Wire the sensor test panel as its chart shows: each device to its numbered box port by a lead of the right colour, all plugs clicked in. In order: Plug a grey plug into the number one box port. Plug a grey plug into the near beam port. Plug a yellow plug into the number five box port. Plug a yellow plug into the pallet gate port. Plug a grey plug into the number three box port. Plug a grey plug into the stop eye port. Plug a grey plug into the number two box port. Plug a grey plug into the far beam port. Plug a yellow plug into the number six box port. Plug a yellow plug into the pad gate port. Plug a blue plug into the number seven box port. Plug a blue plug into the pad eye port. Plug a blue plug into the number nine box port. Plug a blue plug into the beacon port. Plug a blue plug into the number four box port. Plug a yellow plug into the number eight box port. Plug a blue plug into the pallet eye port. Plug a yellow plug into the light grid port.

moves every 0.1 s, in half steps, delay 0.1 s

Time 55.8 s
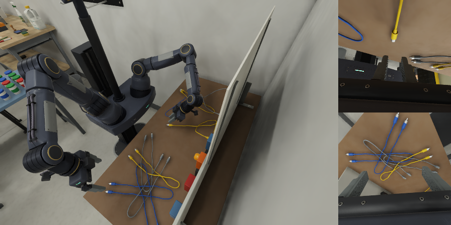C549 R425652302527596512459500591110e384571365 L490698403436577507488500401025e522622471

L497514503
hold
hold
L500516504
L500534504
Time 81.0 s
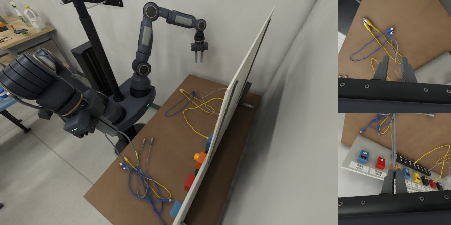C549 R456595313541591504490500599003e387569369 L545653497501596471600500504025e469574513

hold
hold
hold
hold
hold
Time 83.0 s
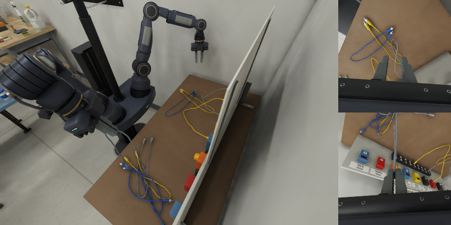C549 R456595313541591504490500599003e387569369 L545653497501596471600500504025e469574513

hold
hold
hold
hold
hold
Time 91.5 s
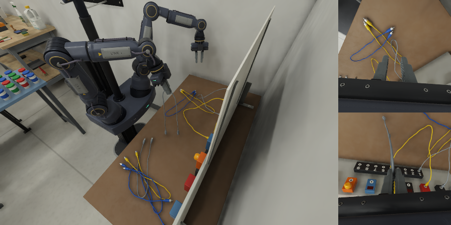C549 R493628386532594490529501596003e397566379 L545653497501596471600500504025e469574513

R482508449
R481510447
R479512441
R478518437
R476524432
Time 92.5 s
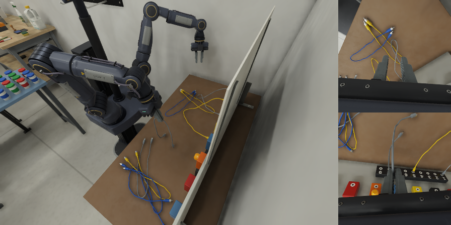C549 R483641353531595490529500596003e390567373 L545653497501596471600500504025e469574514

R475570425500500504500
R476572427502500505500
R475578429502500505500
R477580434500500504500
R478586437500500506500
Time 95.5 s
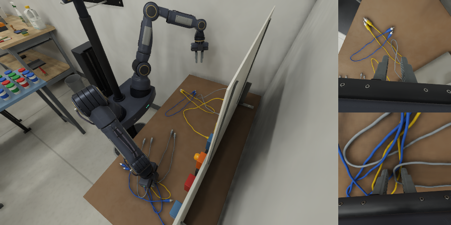C549 R470708311513599496528500596025e425591346 L545653497501596471600500504025e469574513

R501424509501494498500
R508442523500484496500
R515472537499472491500
R520492545498466488500
R518498544498464488500
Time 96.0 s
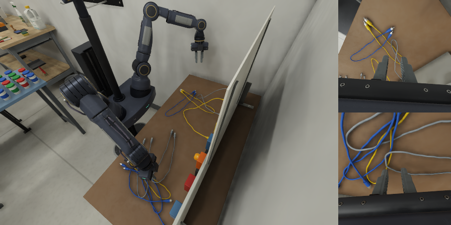C549 R473698318520598498510500599025e417584350 L545653497501596471600500504025e469574513

R518498546500464489500
R519498547500464489500
R518498546502466490500
R517498548503466488500
R516498550505464489500
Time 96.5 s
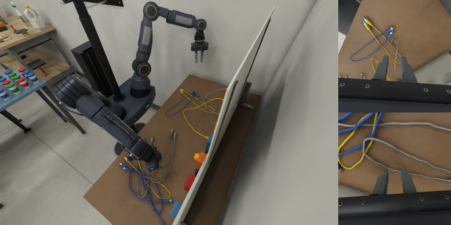C549 R479698333530595508473500596025e413584348 L545653497501596471600500504025e469574513

R517498548505464489500
R517500548505464489500
R516500550505464489500
R516498550506466490500
R515498547508466492500
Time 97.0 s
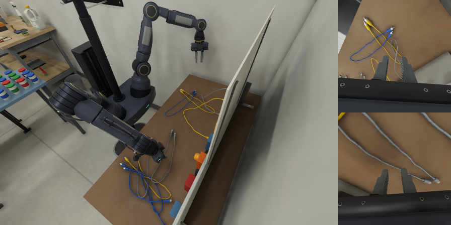C549 R484698346533591524442500582025e411588343 L545653497501596471600500504025e469574513

R515498547508464492500
R516498550508464490500
R514498549508466490500
R514496549508466492500
R512498548509464493500
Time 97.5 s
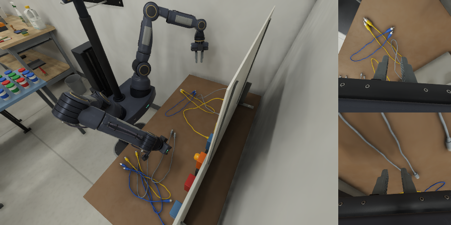C549 R489697359529586541418500557025e413594337 L545653497501596471600500504025e469574513

R512498548509464493500
R512498548510466496500e530526491
R512496550510466496500
R512498550510464496500
R511498548510464496500
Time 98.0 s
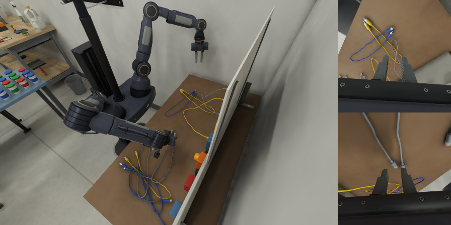C549 R493697373516581557404500527025e421602334 L545653497501596471600500504025e469574513

R510500543510466498500
R508502542510470498500
R507510531507478499500
R503518519504486500500
R501514509
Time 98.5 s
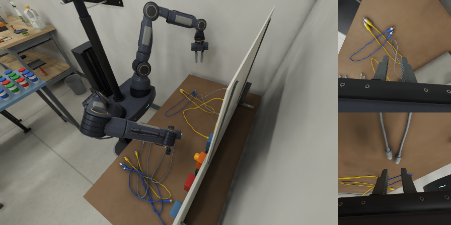C549 R495700381503577564400500505025e429610333 L545653497501596471600500504025e469574513

R499506502
hold
hold
R505510504
R510522506
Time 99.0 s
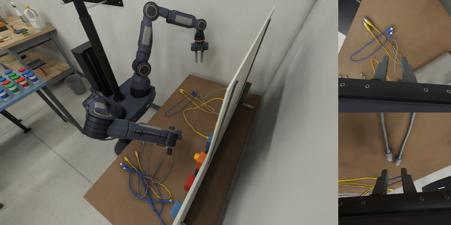C549 R496701382503576564400500505025e431611333 L545653497501596471600500504025e469574513

R510534506
R507536503
R501534503
R499526502
R498518499
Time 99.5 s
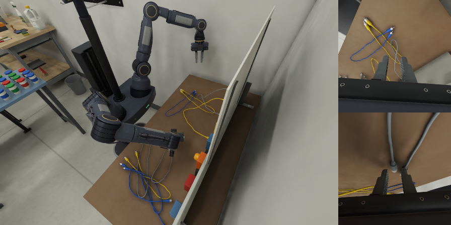C549 R498711383503576564400500505025e435618333 L545653497501596471600500504025e469574513

R498510499
hold
hold
R498498499500500500475
hold
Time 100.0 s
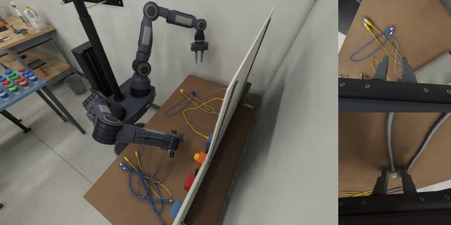C549 R498712383503576564400500505025e435619332 L545653497501596471600500504025e469574513

hold
hold
hold
hold
hold
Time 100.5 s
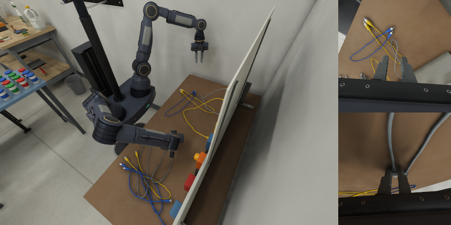C549 R498712383503576564400500505012e435619333 L545653497501596471600500504025e469574513

hold
hold
R498480499
R500460500501502498500
R510448506501512498500
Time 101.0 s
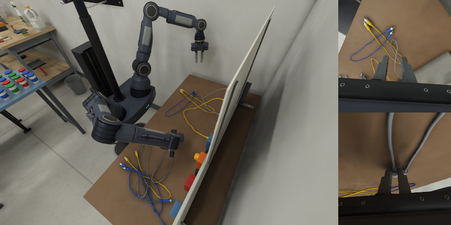C549 R498708383504576565400500506012e434616333 L545653497501596471600500504025e469574513

R520448508500524500500
R526462511500532500500
R530476512502536501500
R532482511502538501500
R531484509500536500500
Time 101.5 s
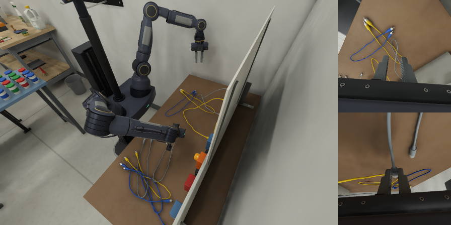C549 R507698386524576560407499538012e431608336 L545653497501596471600500504025e469574513

R530484510498536499500
R532482511499538497500
R530482510501538498500
R529484508500536500500
R529484508500536500500
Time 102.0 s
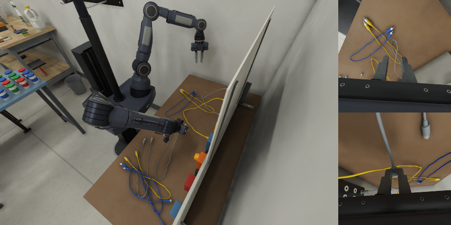C549 R516694388544576548426500568012e432600342 L545653497501596471600500504025e469574513

R529482508500536500500
R529482508500538500500
R529484508500538500500
R527482507498536499500
R527482507500536500500
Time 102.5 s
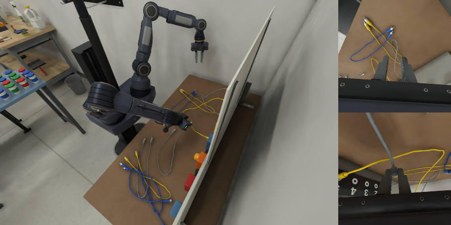C549 R524690390557576530454500589012e436591355 L545653497501596471600500504025e469574513

R527484507500538500500
R527484507500538500500
R527482507498536499500
R526484506498536499500
R524484505500538500500
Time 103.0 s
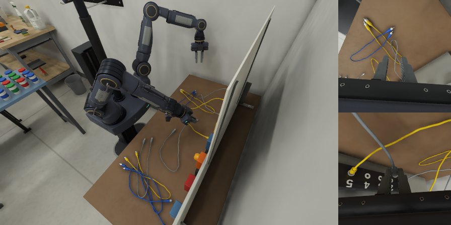C549 R532686392564576510484500599012e442583380 L545653497501596471600500504025e469574513

R526484506500538500500
R526484506498536499500
R524484505498536499500
R524482505500538500500
R524482505500538500500
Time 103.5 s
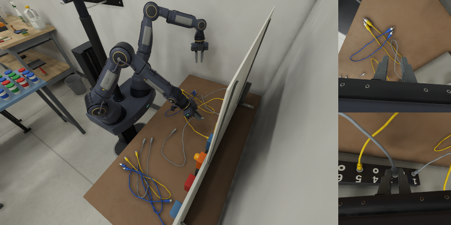C549 R539682394563577488520499598012e444586416 L545653497501596471600500504025e469574513

R523482507498536499500
R524486505498536499500
R526500500500534500500e517586589
R528520496500528500500
R527540492498516499500
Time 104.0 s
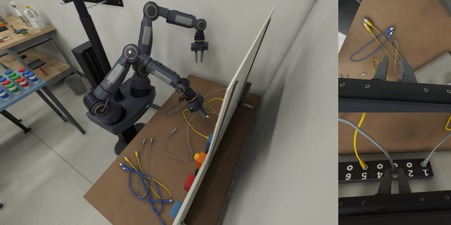C549 R548683395555577467551500586012e448606443 L545653497501596471600500504025e469573513

R525554487
R523556481501502498500
R523548481
R525530482
R525512482
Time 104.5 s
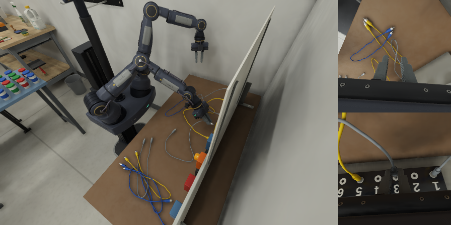C549 R555695390555576466553500585012e457617440 L545653497501596471600500504025e469573513

R514502488
hold
R497496501
hold
R498498499
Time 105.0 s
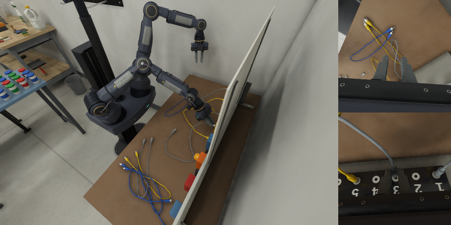C549 R557695389555576466553500585012e458618438 L545653497501596471600500504025e469573513

hold
R497498497
R497498497
hold
hold
hold
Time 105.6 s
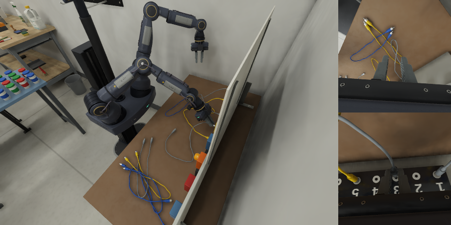C549 R557695389555576466553500585012e458618438 L545653497501596471600500504025e469573513

hold
R503498497
R511498494
R512498492
R512498492
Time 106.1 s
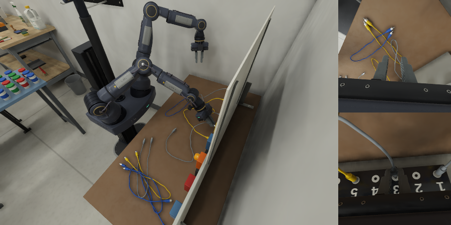C549 R559695388555576466553500585012e460620436 L545653497501596471600500504025e469573513

R512498492
R514498488
R516498487
R520498484
R519496486
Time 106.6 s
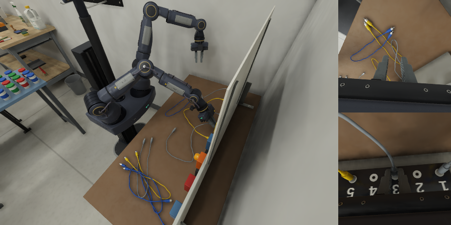C549 R561695386554578467553500585012e462622433 L545653497501596471600500504025e469573513

R511496489
R507496494
R502496496
R498496499
R493496501
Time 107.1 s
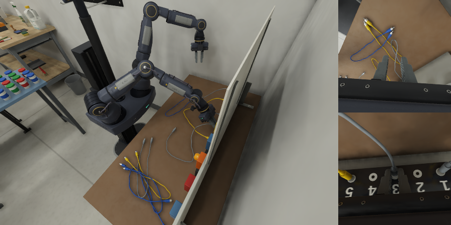C549 R561695386554577466553500585012e462621434 L546653497501596471600500504025e469574513

hold
hold
R493496501500502500500
hold
hold
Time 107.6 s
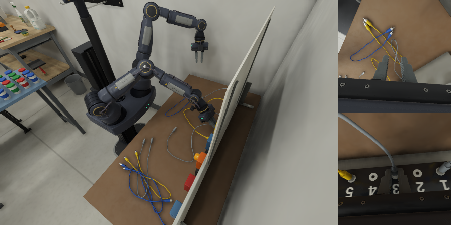C549 R561695386555576466553500585012e461621435 L546653497501596471600500504025e469573513

hold
hold
hold
hold
hold
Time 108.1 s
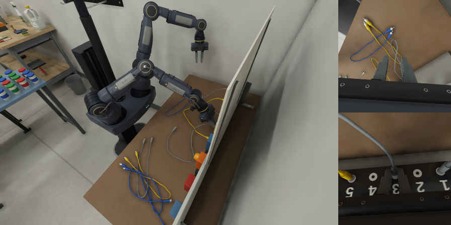C549 R561695386555576466553500585012e461621435 L545653497501596471600500504025e469573513

hold
hold
hold
hold
hold
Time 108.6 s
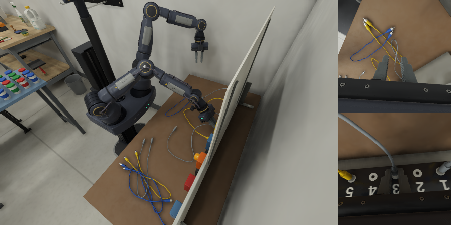C549 R561695386555576466553500585013e461621435 L545653497501596471600500504025e469573513

hold
hold
hold
hold
hold
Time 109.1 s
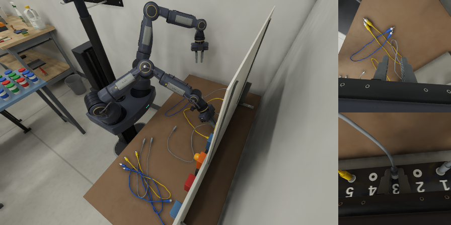C549 R561695386555576466553500585013e461621435 L545653497501596471600500504025e469573513

hold
hold
hold
hold
hold
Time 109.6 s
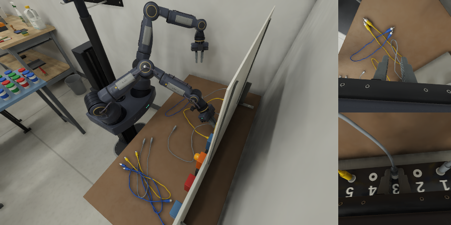C549 R561695386555576466553500585013e461621435 L545653497501596471600500504025e469573513

hold
hold
hold
hold
hold
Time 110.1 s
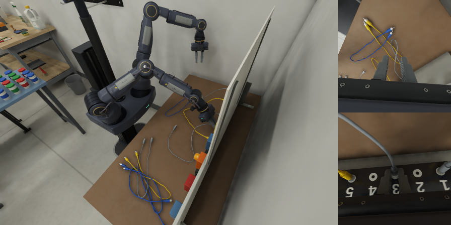C549 R561695386555576466553500585013e461621435 L545653497501596471600500504025e469573513

hold
hold
hold
hold
hold
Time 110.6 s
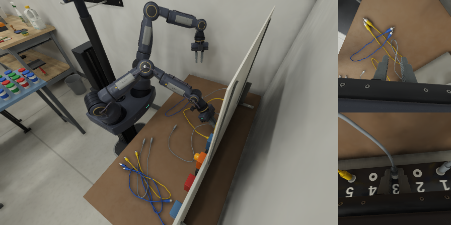C549 R561695386555576466553500585013e461621435 L545653497501596471600500504025e469573513

hold
hold
hold
hold
hold
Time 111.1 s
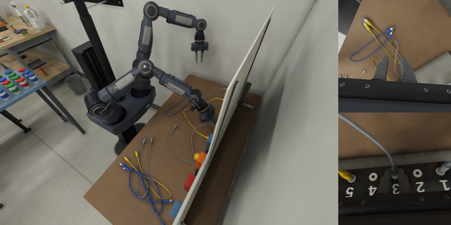C549 R561695386555576466553500585013e461621435 L545653497501596471600500504025e469573513

hold
hold
hold
hold
hold
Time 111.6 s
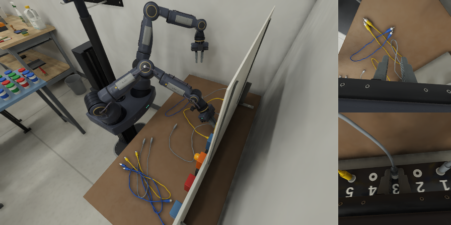C549 R561695386555576466553500585013e461621435 L545653497501596471600500504025e469573513

hold
hold
hold
hold
hold
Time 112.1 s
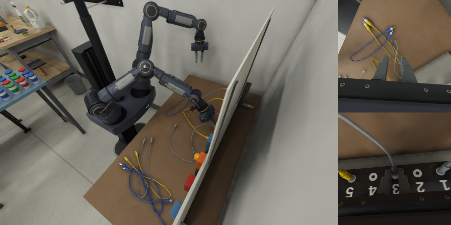C549 R561695386555576466553500585013e461621435 L545653497501596471600500504025e469573513

hold
hold
hold
hold
hold
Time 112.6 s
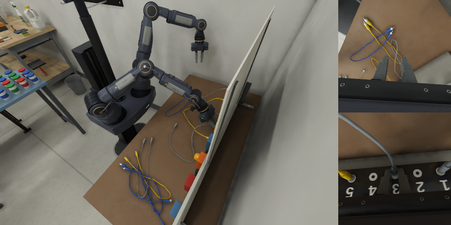C549 R561695386555576466553500585013e461621435 L545653497501596471600500504025e469573513

hold
hold
hold
hold
hold
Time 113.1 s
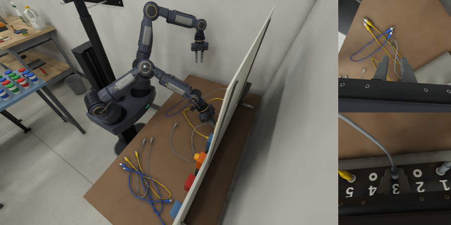C549 R561695386555576466553500585013e461621435 L545653497501596471600500504025e469573513

hold
hold
hold
hold
hold
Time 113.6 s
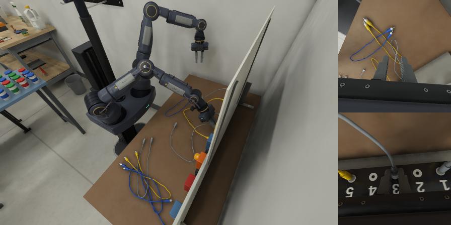C549 R561695386555576466553500585013e461621435 L545653497501596471600500504025e469573513

hold
hold
hold
hold
hold
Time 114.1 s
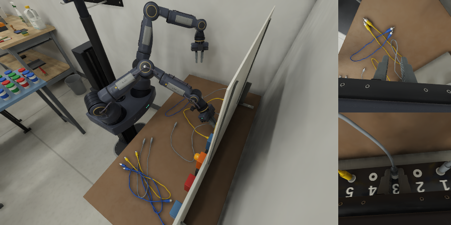C549 R561695386555576466553500585013e461621435 L545653497501596471600500504025e469573513

hold
hold
hold
hold
hold
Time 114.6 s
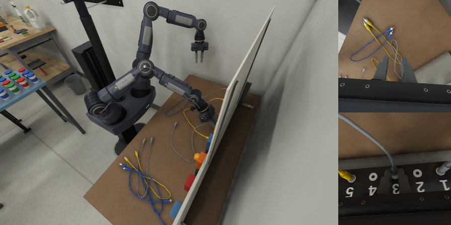C549 R561695386555576466553500585013e461621435 L545653497501596471600500504025e469573513

hold
hold
hold
hold
hold
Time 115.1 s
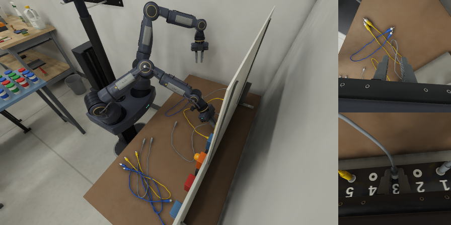C549 R561695386555576466553500585013e461621435 L545653497501596471600500504025e469573513

hold
hold
hold
hold
hold
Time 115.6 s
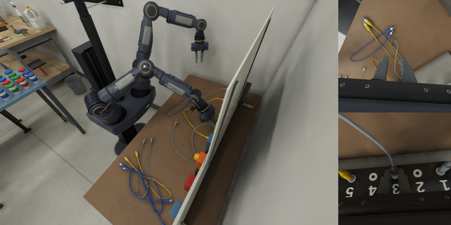C549 R561695386555576466553500585013e461621435 L545653497501596471600500504025e469573513

hold
hold
hold
hold
hold
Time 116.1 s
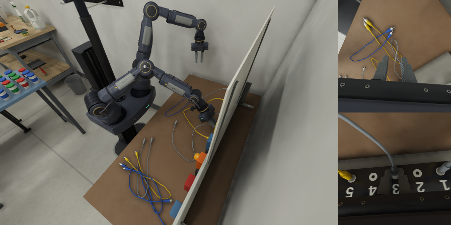C549 R561695386555576466553500585013e461621435 L545653497501596471600500504025e469573513

hold
hold
hold
hold
hold
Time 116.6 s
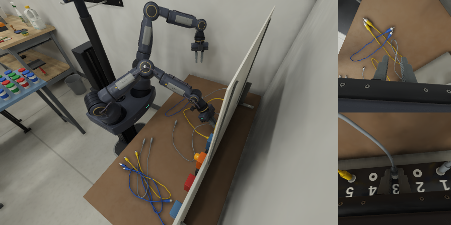C549 R561695386555576466553500585013e461621435 L545653497501596471600500504025e469573513

hold
hold
hold
hold
hold
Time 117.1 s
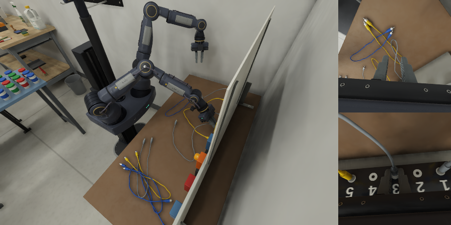C549 R561695386555576466553500585013e461621435 L545653497501596471600500504025e469573513

hold
hold
hold
hold
hold
